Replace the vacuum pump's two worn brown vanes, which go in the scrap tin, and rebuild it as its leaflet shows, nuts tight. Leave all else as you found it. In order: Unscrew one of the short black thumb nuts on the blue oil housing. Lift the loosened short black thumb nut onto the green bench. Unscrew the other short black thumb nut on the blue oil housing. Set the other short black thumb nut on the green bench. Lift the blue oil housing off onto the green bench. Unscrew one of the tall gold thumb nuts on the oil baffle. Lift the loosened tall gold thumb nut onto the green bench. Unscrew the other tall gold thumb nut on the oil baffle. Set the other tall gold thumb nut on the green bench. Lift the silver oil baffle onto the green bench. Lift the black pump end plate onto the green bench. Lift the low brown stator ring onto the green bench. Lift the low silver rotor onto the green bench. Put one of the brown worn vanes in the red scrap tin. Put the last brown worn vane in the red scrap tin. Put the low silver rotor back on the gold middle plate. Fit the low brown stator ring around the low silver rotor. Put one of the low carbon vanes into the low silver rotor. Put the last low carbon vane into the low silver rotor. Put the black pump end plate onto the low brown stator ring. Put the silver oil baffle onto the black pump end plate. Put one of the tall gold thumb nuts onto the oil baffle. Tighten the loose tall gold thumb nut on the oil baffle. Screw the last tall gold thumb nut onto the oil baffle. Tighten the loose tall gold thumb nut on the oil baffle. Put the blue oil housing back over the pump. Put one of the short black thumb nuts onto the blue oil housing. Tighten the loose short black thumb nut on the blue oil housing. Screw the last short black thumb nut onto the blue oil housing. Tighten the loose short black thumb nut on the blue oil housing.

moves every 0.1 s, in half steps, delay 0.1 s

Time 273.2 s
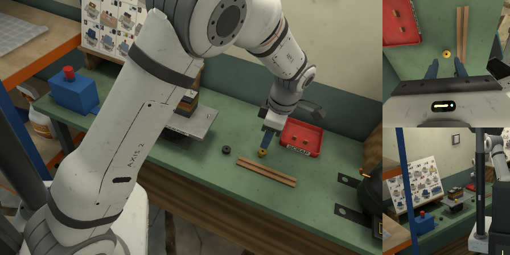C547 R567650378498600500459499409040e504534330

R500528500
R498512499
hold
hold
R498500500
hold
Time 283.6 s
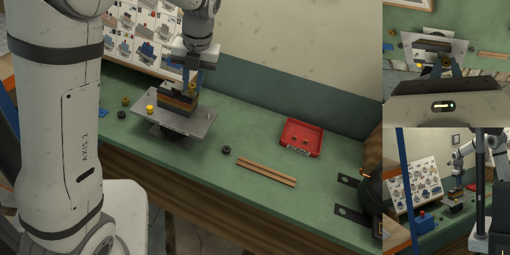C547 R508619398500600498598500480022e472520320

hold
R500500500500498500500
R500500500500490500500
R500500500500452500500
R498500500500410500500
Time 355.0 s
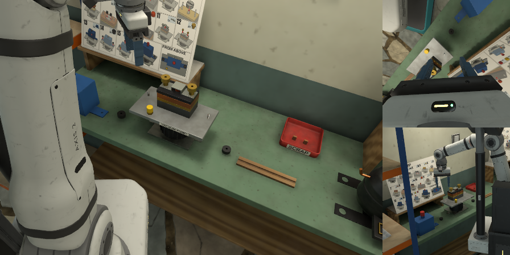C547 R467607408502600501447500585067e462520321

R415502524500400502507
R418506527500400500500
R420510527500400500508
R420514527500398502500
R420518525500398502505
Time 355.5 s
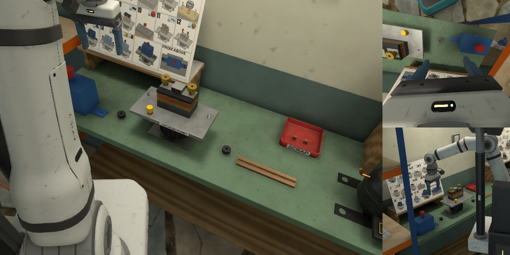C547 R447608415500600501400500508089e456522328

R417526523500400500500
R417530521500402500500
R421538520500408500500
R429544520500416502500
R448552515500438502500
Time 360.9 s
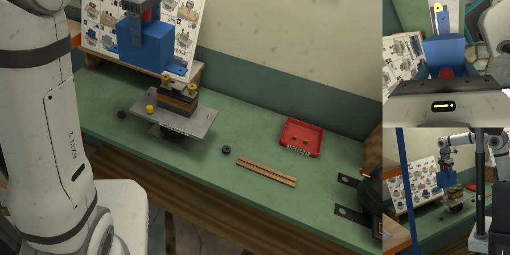C547 R485590406498600500460500409074e464518315

R583516479
R556532486
R529538493
R510532498
R502522500
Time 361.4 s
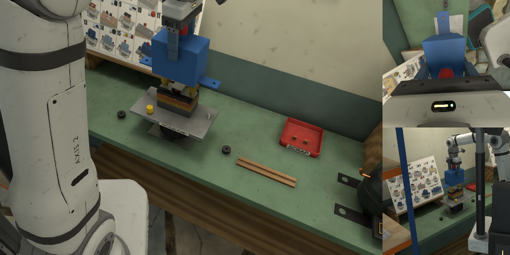C547 R503596401498600500459499409074e468519315

R500512498
hold
hold
R498498499
hold
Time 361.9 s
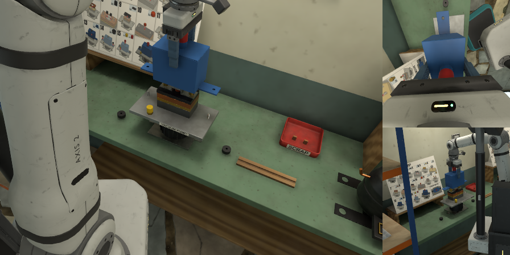C547 R504599401499600500460500409074e468519315

hold
R500496500
hold
R500500500
R500512500
R498524500
R498536500
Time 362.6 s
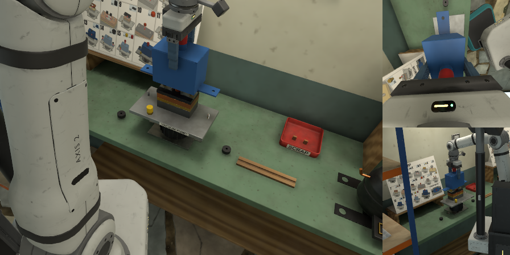C547 R503601401499600500460500409074e468519316

R498540500
R498542500
R500540498
R500538498
R500534498
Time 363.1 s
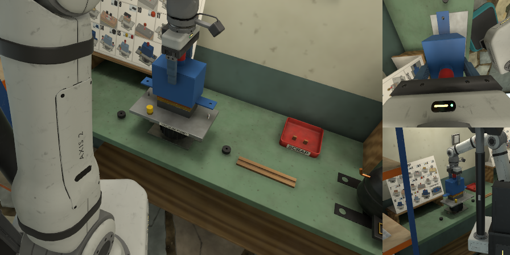C547 R503613401499600500460500409074e469520319

R500524500
R500510500
R500502498
hold
hold
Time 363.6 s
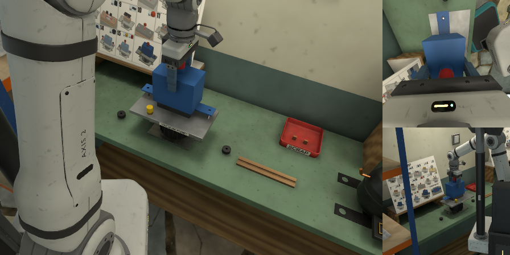C547 R503618401499600500460500409074e470520321

hold
R500498498
R500500498
R498502499
R498502500
R498502500
R500502500
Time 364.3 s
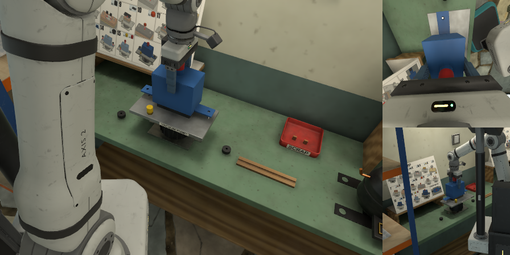C547 R503619401499600500460499409074e470520321

R502502501
hold
R500498500
R497498497
hold
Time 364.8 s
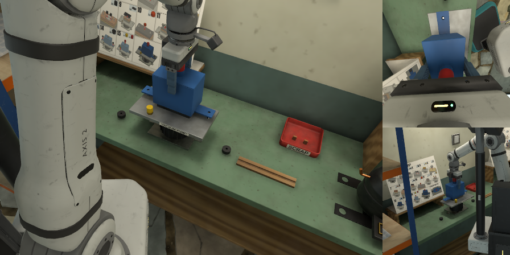C547 R503620401499600500459500409074e470520321

R500498498
R502498500
R500498502
R499498502
R500498498
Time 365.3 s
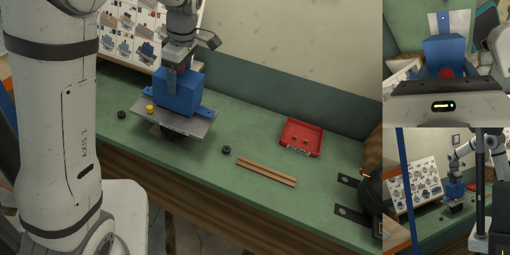C547 R503620401499600500460500409074e470520321

R500498498
R502498501
R501500504
R498504500
R497506497
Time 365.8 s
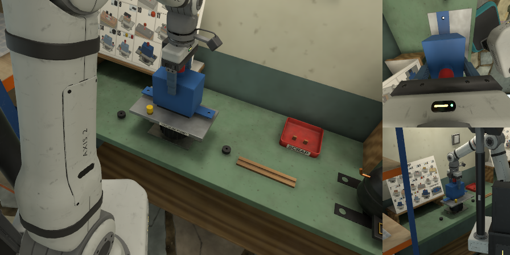C547 R503621401499600500459499409074e470521322

R497506497
R498504499500500502500
R500506498
R500506498
R498508499
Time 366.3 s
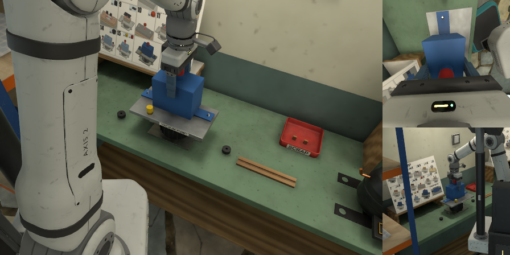C547 R503623401498600500460500409074e470521322

R498506499
hold
hold
hold
R500496500500500500500
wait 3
R500500500500500500514
R500500500500500500511
hold
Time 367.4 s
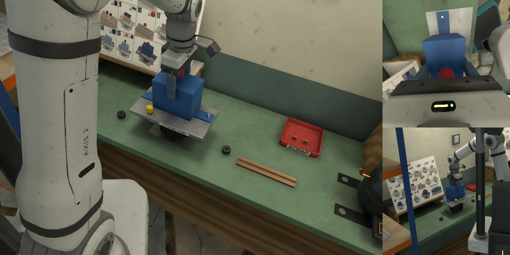C547 R503624401499600500460500409074e471521323

hold
hold
hold
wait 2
R500480500
R500458502
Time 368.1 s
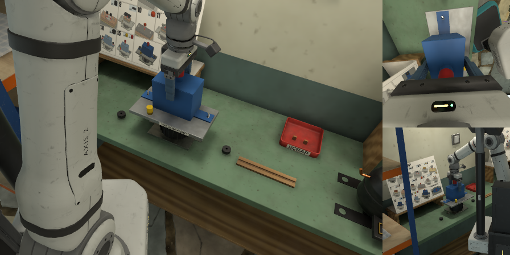C547 R503624401499600500460500409085e471521323

R500434502
R500420502
R502416501
R500422500500500500493
R488444503
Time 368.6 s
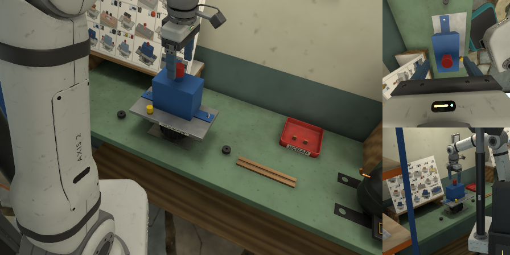C547 R503605401499600500460500409085e469519317

R473468507500500500482
R449500511
R429526514498500500485
R412550518
R402568527500500502488
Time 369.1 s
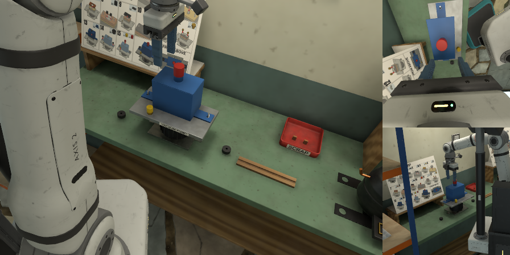C547 R491603404499600500459499409055e466519316

R401582525
R408592521500500502493
R418600517
R425606515
R440612515
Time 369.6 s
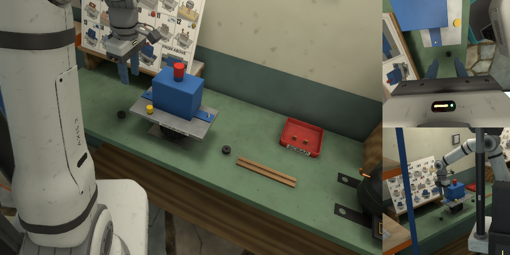C547 R467626410498600500460499409040e462521326

R454616514
R474606511
R489586505
R500560500
R501538498
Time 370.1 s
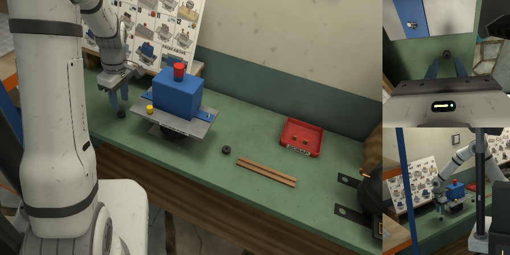C547 R458653412498600500459499409040e458528342

R500518500
R500506500
hold
hold
hold
R498514499
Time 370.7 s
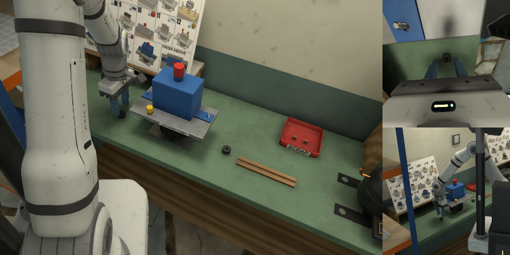C547 R458656412498600500459499409040e458530345

R495528497
R498528499
R500518500
R502508501
R500504502
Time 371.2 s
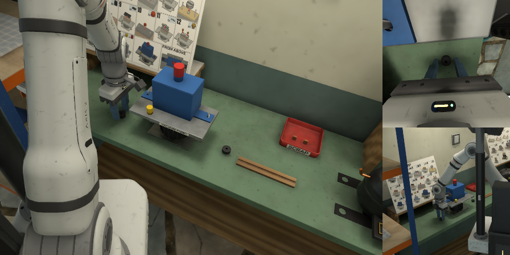C547 R458662412498600500459499409040e458532348

hold
hold
R500500500500500500479
hold
hold
hold
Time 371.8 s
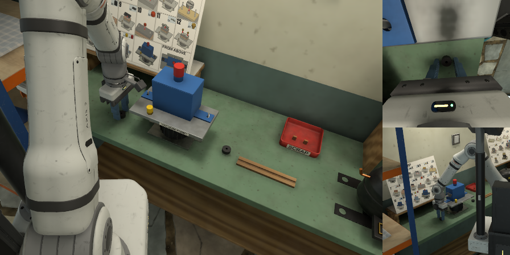C547 R458662412498600500459499409031e458532349

hold
hold
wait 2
R500482500
R500462500
R500434500
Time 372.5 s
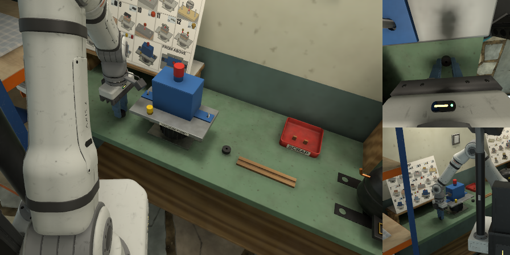C547 R458660412498600500459499409023e458532348

R504414499500496500500
R518394497500482500500
R532384498500464500500
R549388500500440498500
R558398502500422498500
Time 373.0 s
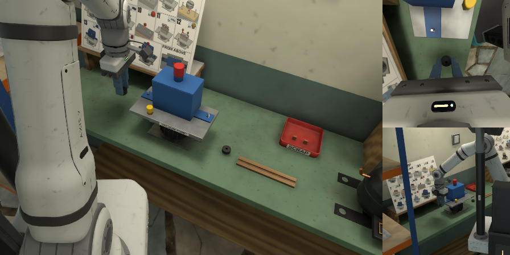C547 R462634412498600500477500403023e460524334

R565422502500418500500
R564448500500424500500
R554484501500438498500
R537514501500454498500
R521540503500472500500
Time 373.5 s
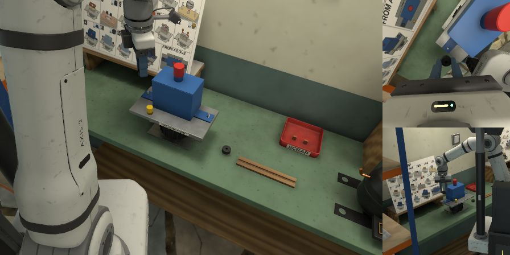C547 R477620413499600499541500409023e464522326

R513554501500486500500
R506548500
R502532500
R500516498
R500506498
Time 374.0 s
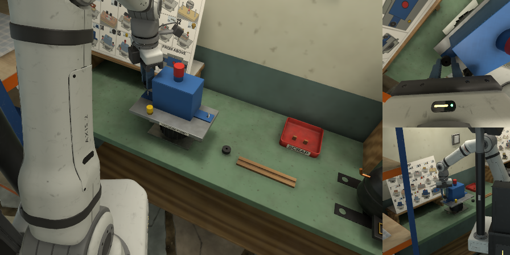C547 R479631414499600499550499413023e466524332

R500502498
hold
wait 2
R500500500
R500502498
R499506496
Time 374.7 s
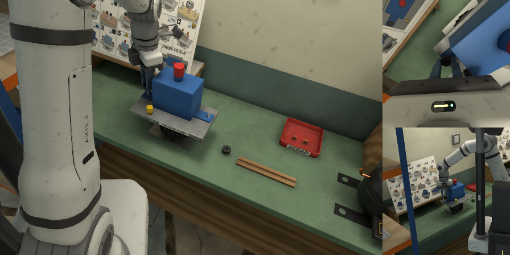C547 R479631413499600499550500413023e466524332

R499508496
R500508498
R502504500
R500500500
R498500499
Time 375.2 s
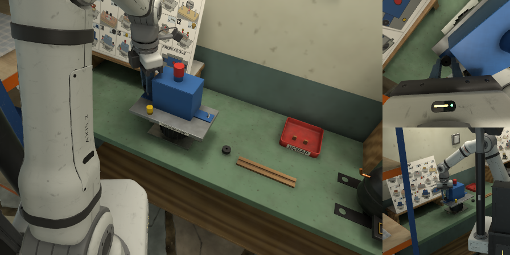C547 R479633413499600499550500413023e466524332

hold
R502500500
R502500500
R498500500
hold
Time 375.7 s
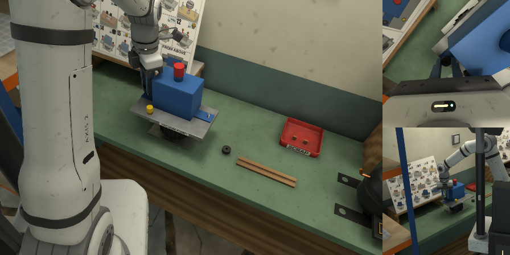C547 R479633413499600499550500413023e466524332

R499500496
R501500496
R502500500
R502504501
R502508501
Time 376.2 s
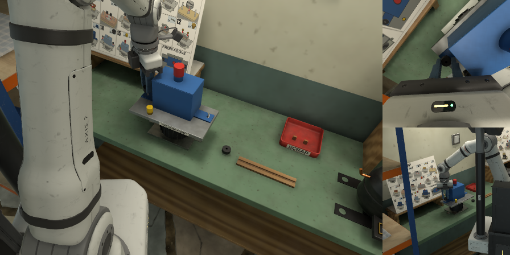C547 R479633413499600499550500413023e466524332

R500508498
R500506498
R500504498
hold
R501502496
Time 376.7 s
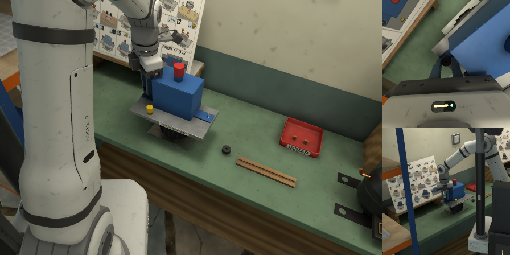C547 R479635413499600499550500413023e466524333

hold
hold
R500500498500548500500
R500500500500594500500
R500502500498616500500
R500502500498618500500
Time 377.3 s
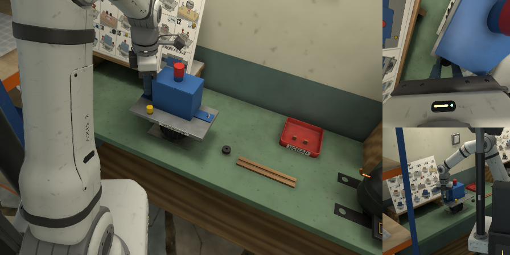C547 R480635412499600500509500400023e466524333

R500502500500616500500
R500502500500616500500
R500502502500618500500
R502502501500618500500
R502502501500616500500
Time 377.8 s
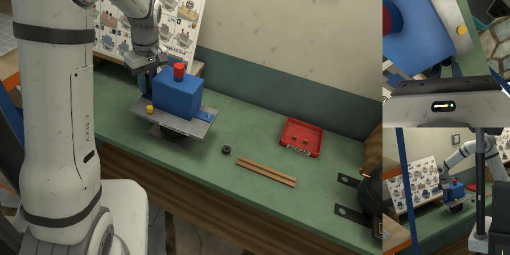C547 R480635410499600501417500445023e466524333

R502502500500616500500
R502502500500616500500
R502502500500618500500
R502502500500618500500
R501502498500616500500
